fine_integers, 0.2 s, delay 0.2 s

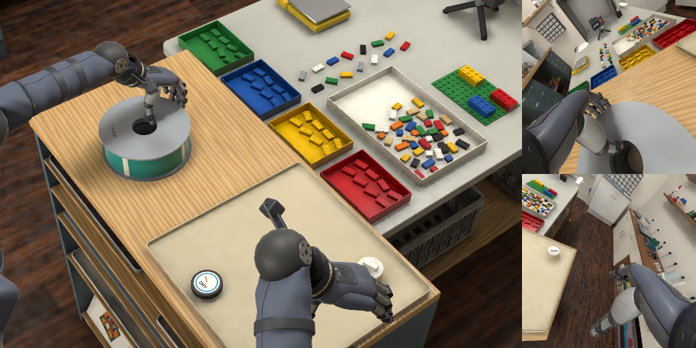R 596 4 1167, 0 0 -100, 100 0 0, 96, tips 15 -12 123, 21 106 124, 4 106 125, -13 107 122, -28 104 102. L 492 739 934, 5 -6 -100, -89 -45 -2, 65, tips 15 -6 124, 21 -87 125, 4 -86 125, -12 -84 122, -28 -84 109. Camera 250 -602 2218, 22 63 -74, 95 -30 3
59559,447,116674,-22215,-22212,5,9600,1493,-1193,12310,2112,10564,12424,394,10617,12530,-1256,10667,12163,-2816,10435,10223,49189,73946,93358,26541,-16319,1136,6536,1531,-593,12426,2119,-8677,12548,387,-8581,12530,-1226,-8420,12182,-2798,-8394,10888

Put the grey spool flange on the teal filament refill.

59606,448,116681,-22216,-22213,5,9600,1493,-1193,12310,2112,10562,12425,394,10616,12531,-1256,10666,12164,-2816,10434,10224,49820,72266,93426,23827,-19893,1148,5041,1454,-1842,12454,2134,-8230,12555,405,-8237,12535,-1243,-8253,12160,-2796,-8398,10886
